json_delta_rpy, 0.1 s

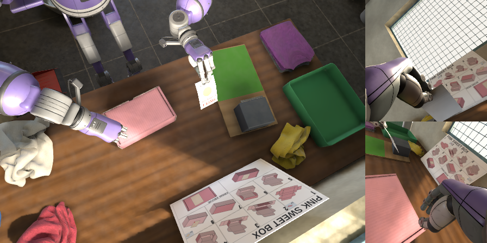R 606 -113 165, -6 8 -100, 78 62 0, 14, tips 16 33 123, 23 63 125, 6 62 125, -10 40 66. L 595 230 213, 81 2 -59, -59 -2 -81, 0, tips 16 -39 124, 24 -48 125, 6 -48 125, -10 -43 56. Base. Camera 823 -44 843, -20 20 -96, 47 88 8

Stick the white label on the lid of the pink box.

{"right": {"position": {"x": 3.0, "y": 1.7, "z": -0.3}, "rotation": {"roll": 0.1, "pitch": -0.1, "yaw": 0.6}, "grip": 0.14, "thumb": {"thumb_x": -0.4, "thumb_y": 4.2, "thumb_z": -0.2}, "index": {"index_x": 0.1, "index_y": -5.1, "index_z": -0.6}, "middle": {"middle_x": 0.0, "middle_y": -3.6, "middle_z": -0.4}}, "left": {"position": {"x": -6.0, "y": -20.4, "z": -2.8}, "rotation": {"roll": 0.3, "pitch": 0.2, "yaw": 0.3}}}
